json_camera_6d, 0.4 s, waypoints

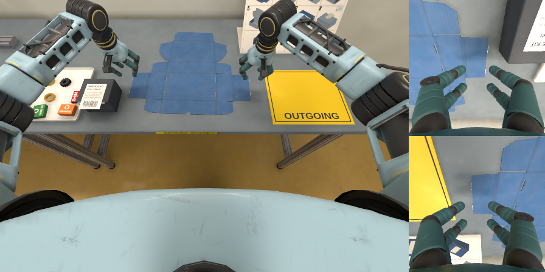R 181 -235 639, 1 24 97, -100 -3 1, 39, tips 19 -28 130, 19 27 130, -19 27 130, -19 -27 130. L -289 -249 645, 1 24 97, -100 -3 2, 39, tips 19 28 130, 19 -27 130, -19 -27 130, -19 27 130. Base. Head 0 66. Camera 1419, 0 -40 -91
{"right": {"position": [0.181, -0.235, 0.639], "rotation": [-0.033, 0.970, -0.242, -0.999, -0.030, 0.013], "gripper": 0.039, "thumb": [0.019, -0.028, 0.130], "index": [0.019, 0.027, 0.130], "middle": [-0.019, 0.027, 0.130], "ring": [-0.019, -0.027, 0.130]}, "left": {"position": [-0.289, -0.249, 0.645], "rotation": [-0.034, 0.971, -0.237, -0.999, -0.031, 0.015], "gripper": 0.039, "thumb": [0.019, 0.028, 0.130], "index": [0.019, -0.027, 0.130], "middle": [-0.019, -0.027, 0.130], "ring": [-0.019, 0.027, 0.130]}, "base": [0.000, 0.000, 0.000], "head": [0.000, 1.151]}

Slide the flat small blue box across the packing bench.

{"right": {"position": [0.181, -0.234, 0.642], "rotation": [-0.033, 0.970, -0.241, -0.999, -0.030, 0.013], "gripper": 0.054, "thumb": [0.019, -0.036, 0.131], "index": [0.019, 0.035, 0.131], "middle": [-0.019, 0.035, 0.131], "ring": [-0.019, -0.036, 0.131]}, "left": {"position": [-0.290, -0.249, 0.648], "rotation": [-0.034, 0.971, -0.236, -0.999, -0.031, 0.015], "gripper": 0.055, "thumb": [0.019, 0.036, 0.131], "index": [0.019, -0.036, 0.131], "middle": [-0.019, -0.036, 0.131], "ring": [-0.019, 0.036, 0.131]}, "base": [0.000, 0.000, 0.000], "head": [0.000, 1.151]}
